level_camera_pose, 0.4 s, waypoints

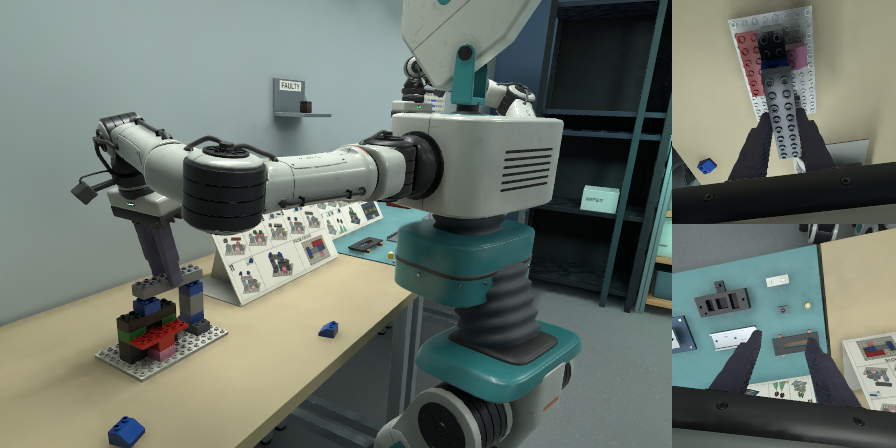R 220 145 1336, 0 100 0, -76 0 -65, 57. L -292 306 756, 13 97 21, -85 0 52, 30. Base. Camera 438, 1 25 97, 100 -4 0
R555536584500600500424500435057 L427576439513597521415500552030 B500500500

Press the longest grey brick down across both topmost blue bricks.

R555536584500600500424500436057 L427578439512597521414500552021
